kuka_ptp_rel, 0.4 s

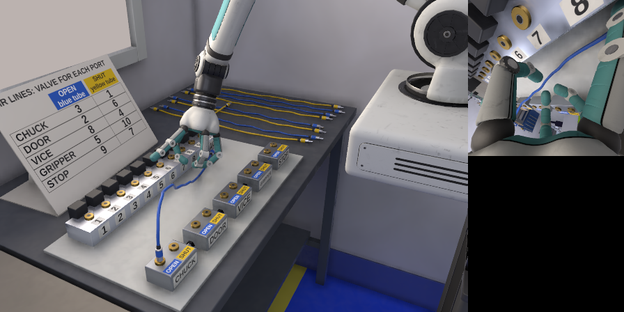R joints 12 54 98 41 41 135, 587 1 920, 1 44 -90, -100 2 1, 28, tips 0 -22 133, 113 -37 129, 13 18 133, -13 17 133, -112 -36 130. Torso joints 840. Base. Camera 56 757 1442, 42 -77 -47, -88 -47 -1

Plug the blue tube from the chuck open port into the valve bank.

PTP_REL {A1 2.41, A2 -0.95, A3 3.33, A4 0.65, A5 -1.06, A6 -3.69}
GRIP(28.1)
